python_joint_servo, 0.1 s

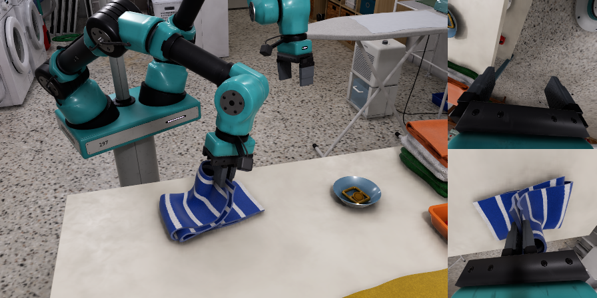R joints -18 60 57 -31 78 39, 782 -103 979, -4 -22 -97, -17 -96 22, 6. L joints -9 24 103 -27 48 -75, 623 262 1067, 19 -3 -98, -97 17 -19, 92. Camera 1377 -511 1513, -69 48 -54, 58 81 -2
right.servo_j([-0.321, 1.051, 1.001, -0.537, 1.363, 0.689])
right.gripper.move(0.006)
left.servo_j([-0.162, 0.412, 1.802, -0.463, 0.840, -1.317])
left.gripper.move(0.092)

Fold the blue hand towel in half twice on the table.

right.servo_j([-0.327, 1.074, 0.979, -0.531, 1.370, 0.719])
right.gripper.move(0.007)
left.servo_j([-0.161, 0.412, 1.801, -0.463, 0.840, -1.318])
